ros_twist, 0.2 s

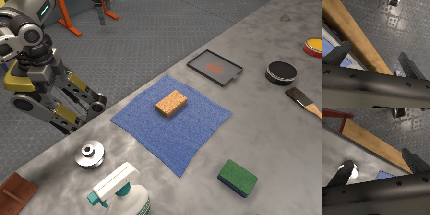R 230 -331 141, 0 0 -100, 0 100 0, 110. L 341 3 223, 0 0 -100, 0 100 0, 110. Camera 562 -815 633, -1 64 -77, 100 0 -1

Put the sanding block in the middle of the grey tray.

right_twist: {linear: {x: 0.000, y: -0.001, z: -0.086}, angular: {x: 0.00, y: 0.00, z: 0.00}}
right_gripper: {position: 0.110}
left_twist: {linear: {x: 0.000, y: -0.001, z: -0.086}, angular: {x: 0.00, y: 0.00, z: 0.00}}
left_gripper: {position: 0.110}
